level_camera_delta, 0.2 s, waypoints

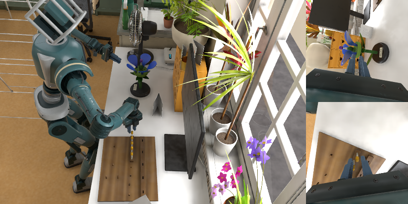R -49 1282 1036, 0 100 0, 79 0 62, 24. L -158 1165 1511, 84 24 -48, -21 97 12, 11. Base. Camera 2111, 4 71 70, 100 -6 0

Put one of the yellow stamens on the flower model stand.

R499510500 B500500500
